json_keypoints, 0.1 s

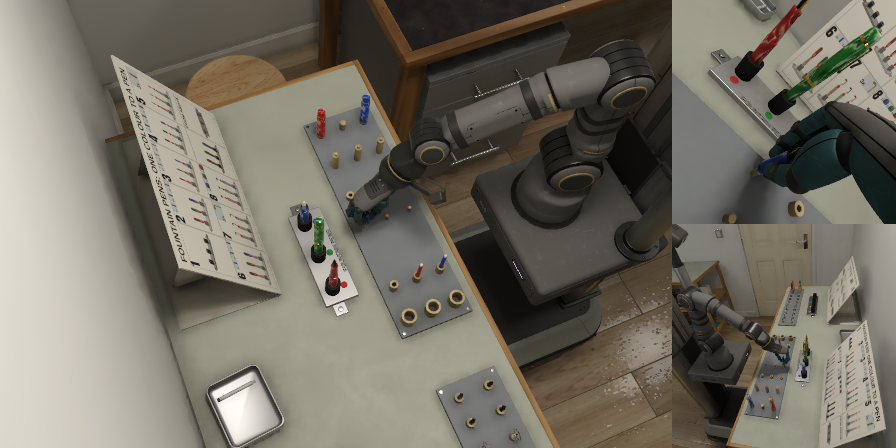R 456 -47 906, 0 -1 -100, 100 0 0, 4, tips 13 30 104, 17 48 105, 3 46 105. Base. Camera 776 476 2148, -19 -39 -90, -92 38 3
{"arm": {"points": [456.2, -46.0, 1026.4, 443.7, -46.8, 906.5, 467.8, -46.9, 906.4], "thumb": [12.6, 30.4, 103.9], "index": [17.3, 48.2, 105.1], "middle": [3.0, 46.0, 105.3]}, "base": [0.0, 0.0, 0.000]}

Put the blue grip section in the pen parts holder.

{"arm": {"points": [454.9, -45.7, 1022.6, 444.8, -46.6, 902.6, 464.8, -46.6, 902.6], "thumb": [13.0, 41.5, 99.9], "index": [16.7, 39.3, 101.8], "middle": [3.5, 41.7, 103.3]}}
